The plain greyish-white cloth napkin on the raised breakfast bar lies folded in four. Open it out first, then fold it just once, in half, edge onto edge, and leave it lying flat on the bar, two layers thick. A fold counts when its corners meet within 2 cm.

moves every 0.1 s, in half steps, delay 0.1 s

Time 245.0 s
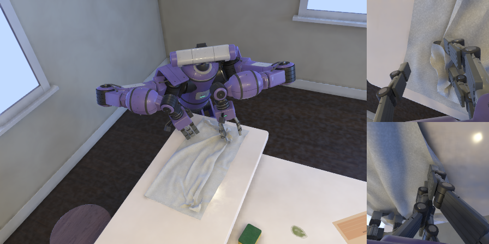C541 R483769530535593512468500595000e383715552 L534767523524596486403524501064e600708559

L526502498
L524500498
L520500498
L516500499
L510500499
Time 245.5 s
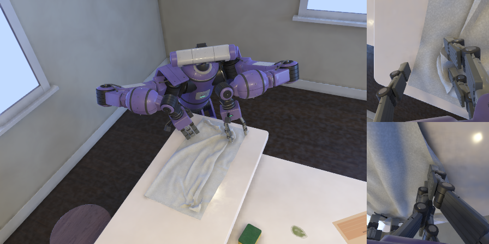C541 R483769530535593512468500595000e383715552 L540767523524596486403524501064e604709561

L506500498
hold
hold
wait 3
L508500501500498500500
L518502501500496500500
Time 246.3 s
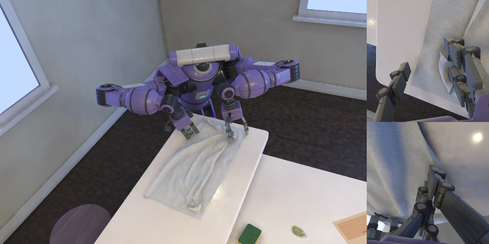C541 R483769530535593512468500595000e383715552 L541767523524596486403524501064e605709562

L526502502500494500500
L530502500500494500500
L532502503500494500500
L534502503500492500500
L534500503500492500500e520496524
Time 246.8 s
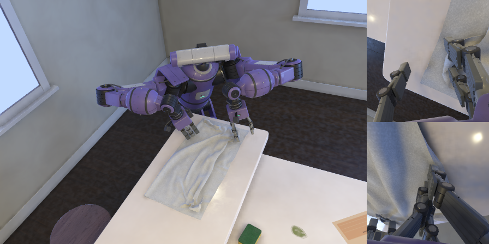C541 R483769530535593512468500595000e383715552 L550767524524596488403524494064e611710568

L532500503500494500500
L532500505500496500500
L532502503500496500500
L530500502500496500500
L528500502
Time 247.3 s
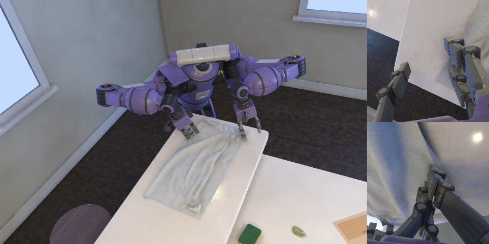C541 R483769530535593512468500595000e383715552 L558767525525596488403524490064e615710573

L522500502
L514502501
hold
L502500498
hold
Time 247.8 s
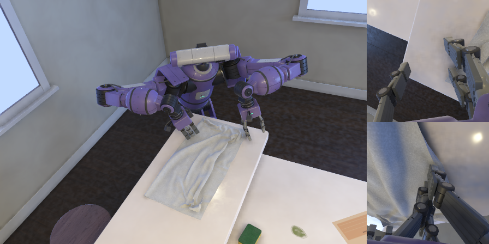C541 R483769530535593512468500595000e383715552 L562767525525596489403524490064e618711576

L500500500500498500500
L500500500
hold
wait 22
R498490496500500500540 L498490498502502502487
R499474490500500502540 L494478496504504506500
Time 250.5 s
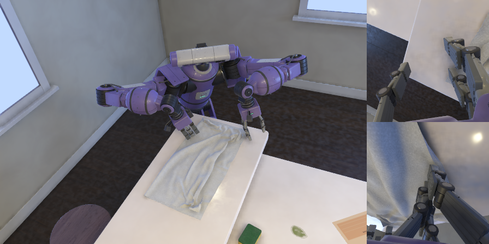C541 R483768530535593512468500595000e383715552 L562766525524596489403523489064e618711576

R498462478500500504540 L492472495505504508500
R495460465497500508540 L488472499507504509500
R492460447497500510540 L484474499507506511500
R492462431497500512540 L478478498507508511500
R491468415495500512527 L474482500507506511500
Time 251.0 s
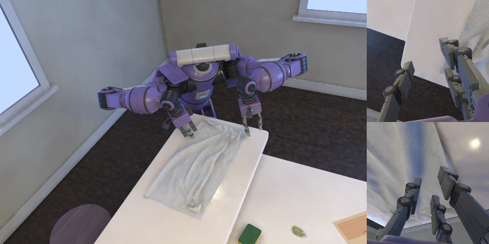C541 R482759520529595510468500595034e386716546 L559760525516599494401516495051e618709576

R490474405495500514500 L472486502507506509500
R490478399493500513500e546508448 L474490502505506506500e491492491
R492482395491500513500e550504450 L476492500505506506500
R494486395491502513500e552504452 L478494500504506506500
R498492396491502511500 L482498501504506504500
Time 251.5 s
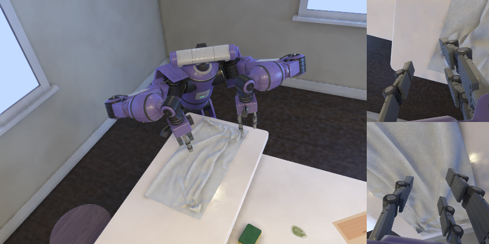C541 R479752494518598506468500595051e398719532 L552756525509600499400509501051e615708574

R503498394489500511500 L484500499502504504500
R505504392489500509500 L486502497502504502500
R507502392487502509500 L488502497500504502500
R505504392487502509500 L490502497
R507506394487502509500 L490502497500502502500
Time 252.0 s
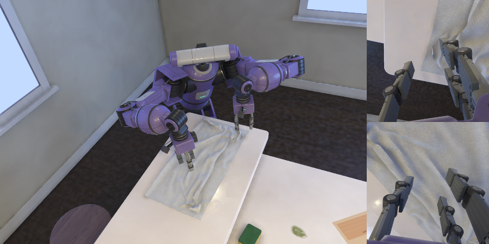C541 R479752465509600498468505595051e414721520 L548756524506600500400506506051e613708571

R508508396487500507500 L490504497500504502500
R510512400486500505500 L490504495500504500500
R511514409486502503500 L492504497500504500500
R512514425488500501500 L494502498500504500500
R511512443490500501500 L496502500500504500500
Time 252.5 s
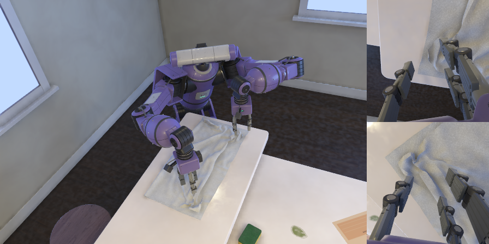C541 R481754439505599490469511594051e432721512 L545757524506600500401506509051e612709569

R507510460 L496502500
R504506474494500500500 L496502500500502502500
R503502486
R500502494
hold
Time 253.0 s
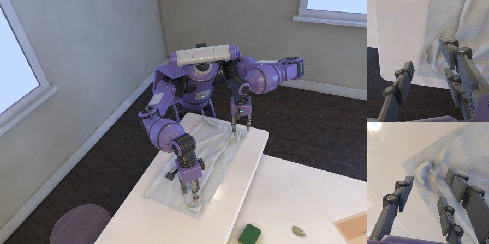C541 R483756431505599486468515594051e440722509 L545758523505600499401505511051e612709569

hold
R502498496498500494500 L479494482500506502460
R504498494499500486500 L457490462500514504460
R505500490499500482500 L438488449500518506460
R505502490501498482500 L428488442495522510500
R509500491499498486500 L426492442487524511460e453498462
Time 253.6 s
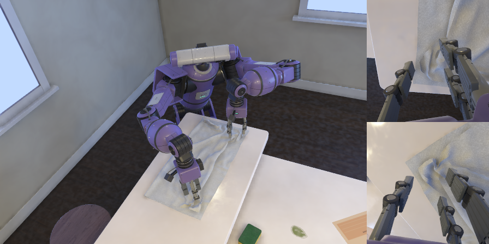C541 R484756430513598485470519593051e438723510 L536756517502600499402502519045e605709562

R513500493499500490500 L426496446483524515471
R511502493498500494500 L426498450479524516500
R511504493498500498500 L428502450475522516500
R511506491498500500500 L428504450474522518500
R509504491498500500500 L428504450474524518500
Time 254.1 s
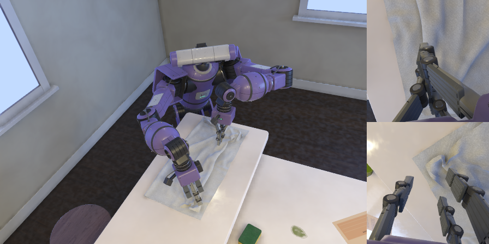C541 R486757428522596484471522593051e438724509 L516755502488598485409495541000e594711553

R509504493496500500500 L428504450474524518500
R511504493 L426504452474524518500
R509506493 L426502452474524518500
R509504493498500500500 L428502452474522518500
R509504493 L430506452475522516500
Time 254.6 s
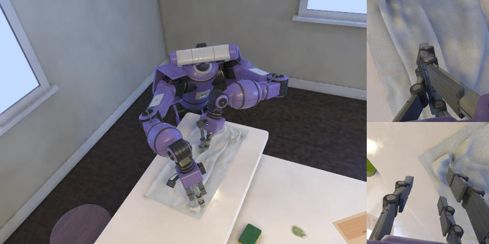C541 R489758425522596482471524593051e441725509 L496756489468590470422492562000e588719548

R509506493496500498500 L429510456477520516500
R509510493 L435516461479518512500e475530484
R504516494496502498500 L441522465483514509500e473524486
R504518494 L448528470485510507500
R502518496496500500500 L456530476488506505500
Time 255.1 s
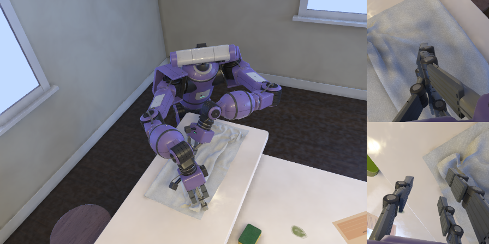C541 R491761423523595479472527592051e441727508 L476760477451578461435497576000e578728542

R504520498 L471530484492504503500
R502520498498500500500 L483526491
R500518498 L492520495498502502500
R500516500 L496514498
R500512500 L500510500
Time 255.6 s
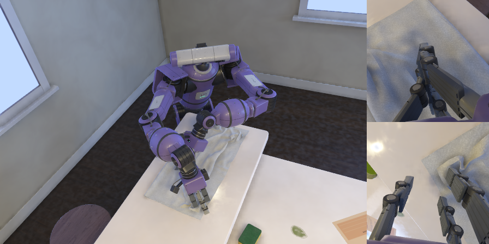C541 R492766423523595477472529591051e439729509 L470766474448575459438500578000e575732540

R500508500 L500506500
R500504500
hold
hold
hold
hold
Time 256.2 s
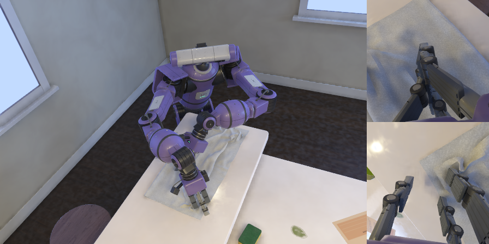C541 R492767423523595477472529591051e438730509 L470767474448574458438500578000e575733540

R500502500
R500504500
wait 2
R500504494
R503504490
R503504484498500498500 L502506500
R504504480
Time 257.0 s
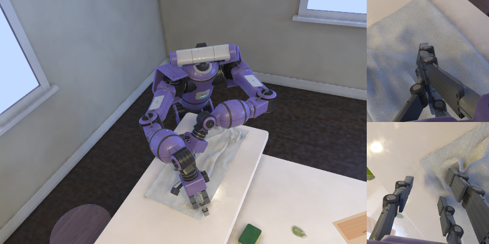C541 R492768422523595478472529592051e440730508 L470767474448574458438500578000e575733540

R504504478
R506504476496500500500
R506504478
R503504482
R503504488
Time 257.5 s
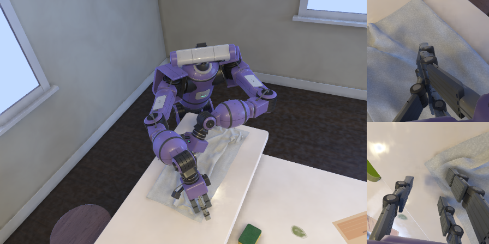C541 R493767417523594476472530591051e447729507 L470767474448574458438500578000e575733540

hold
R500504496
R500504496498500498500
hold
hold
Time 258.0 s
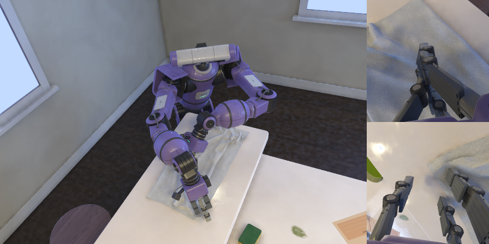C541 R493767416523594475472531591051e448729507 L470767474448574458438500578000e575733540

hold
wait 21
L504496498
L508486495
L521478488
L535478483
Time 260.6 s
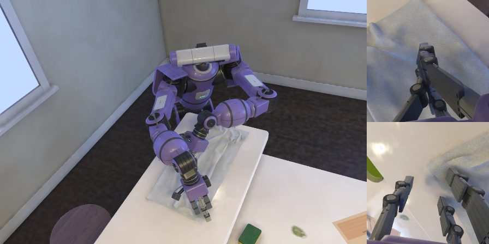C541 R493767416524594475472531591051e447729507 L471765473448574459438500578000e575732540

L552484478
L563490471
L573496466
L577500464
L575502466
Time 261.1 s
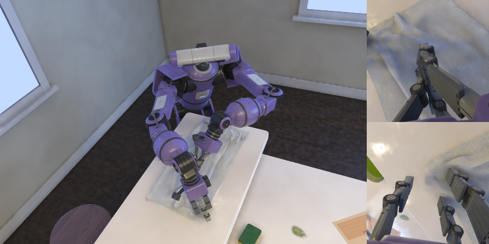C541 R493767416524594475472531591051e447729507 L487762466448574459438500578000e583732543

L571504468
R500504498 L561508471
L550512476
L533518485
L523522490
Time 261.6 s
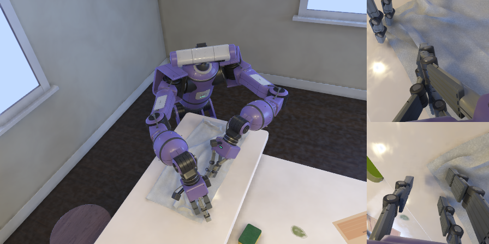C541 R493767416524594475472531591051e447729507 L504764459447574459438500578000e590735546

L511520493
L504518496
L502512498
L502508498
L502510498
